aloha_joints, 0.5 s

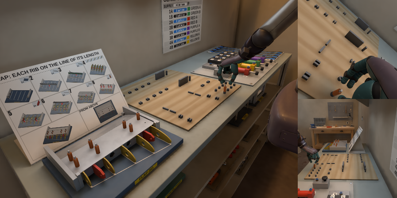R joints 84 48 42 115 20 6 -80, 418 -270 74, 0 0 -100, 100 2 0, 21, tips 15 29 124, 24 65 125, 6 65 125, -10 40 66, -22 39 59. Torso joints 765. Base. Camera 76 590 444, 63 -62 -46, -72 -69 -7
[1.465, 0.837, 0.728, 1.999, 0.354, 0.100, -1.394, 0.22, 0.015, 0.029, 0.124, 0.024, 0.065, 0.125, 0.006, 0.065, 0.125, -0.010, 0.040, 0.066, -0.022, 0.039, 0.059, 0.765, 0.000, 0.000, 0.000]

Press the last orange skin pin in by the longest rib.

[1.468, 0.933, 0.725, 1.987, 0.322, 0.029, -1.422, 0.22, 0.015, 0.029, 0.124, 0.024, 0.065, 0.126, 0.006, 0.065, 0.125, -0.010, 0.040, 0.065, -0.022, 0.039, 0.060, 0.765, 0.000, 0.000, 0.000]
